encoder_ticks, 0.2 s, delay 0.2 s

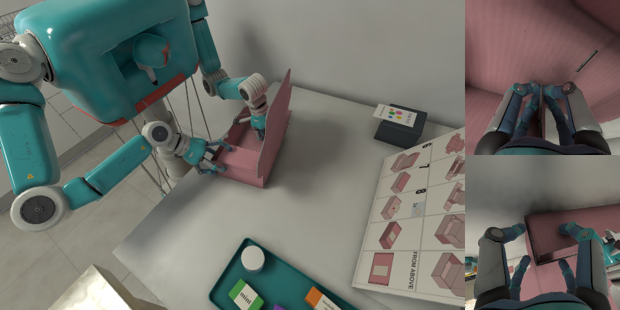R joints 36 39 -68 125 16 -64 28, 380 -57 60, 53 46 -72, 27 71 65, 79, tips 0 -42 123, 41 0 123, 0 50 123, -38 0 123. L joints 18 -6 -15 100 -11 -108 10, 433 154 12, 20 10 -97, -97 14 -19, 1, tips 0 7 119, 7 0 119, 0 -7 119, -10 0 120. Torso joints 502. Base. Camera 720 -349 605, -45 47 -76, 80 59 -11
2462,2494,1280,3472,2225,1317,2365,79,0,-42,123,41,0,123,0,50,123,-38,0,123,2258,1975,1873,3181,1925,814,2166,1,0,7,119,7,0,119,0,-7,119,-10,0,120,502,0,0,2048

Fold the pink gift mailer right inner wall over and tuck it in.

2459,2485,1275,3459,2204,1309,2366,64,0,-42,123,38,0,122,0,40,123,-38,0,123,2252,1976,1874,3161,1932,830,2166,0,0,-3,112,-13,0,106,0,11,107,11,0,106,501,0,0,2048
